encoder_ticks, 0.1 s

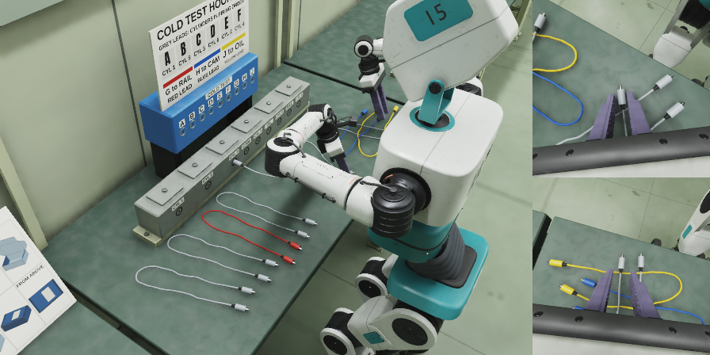R joints 73 74 -76 96 91 -112 -166, 329 -459 79, -42 -5 -91, -13 99 0, 32. L joints 83 -6 -101 76 -71 66 117, 322 -173 17, -32 -27 -91, -65 76 0, 22. Torso joints 308. Base. Camera -123 986 1103, 40 -61 -68, -83 -56 1
2878,2893,1183,3137,3089,774,165,32,2997,1975,897,2916,1237,2795,3379,22,308,0,0,2048

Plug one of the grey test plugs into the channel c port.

2878,2893,1183,3137,3089,774,165,32,2997,1973,898,2912,1239,2799,3372,0,308,0,0,2048
